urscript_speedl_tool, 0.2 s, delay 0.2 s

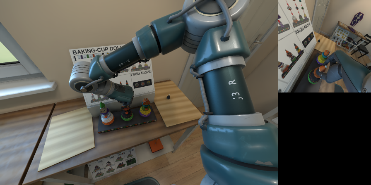R -68 341 305, -5 98 21, 98 1 22, 10, tips 15 29 125, 16 63 125, 6 44 66, -10 41 59, -21 40 54. Base. Head -14 43. Camera 1281, 0 68 73, 100 0 0

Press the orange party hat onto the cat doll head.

speedl(in_tool([-0.004, 0.000, 0.013, 0.00, 0.00, 0.00]), a=5)
rq_move(255)
set_thumb([0.000, 0.000, 0.000])
set_index([0.000, 0.000, 0.000])
set_middle([0.000, 0.000, 0.000])
set_ring([0.000, 0.000, 0.000])
set_little([0.000, 0.000, 0.000])
set_base([0.000, 0.000, 0.00])
set_head([0.00, 0.00])
